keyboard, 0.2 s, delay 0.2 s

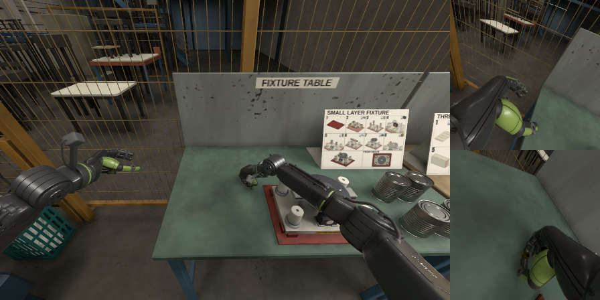R 103 587 513, 0 100 0, -60 0 80, 2, tips 18 34 106, 19 58 107, 6 43 71, -10 40 64, -21 39 57. L -304 351 406, 61 57 55, 67 -1 -74, 63, tips 15 -8 124, 24 -86 126, 6 -86 125, -10 -40 66, -21 -39 59. Base. Camera 583, 0 60 80, 100 0 0

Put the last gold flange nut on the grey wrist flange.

R> r8 x2 middle 0 0 -2 ring 0 0 -1 little 0 -1 -1
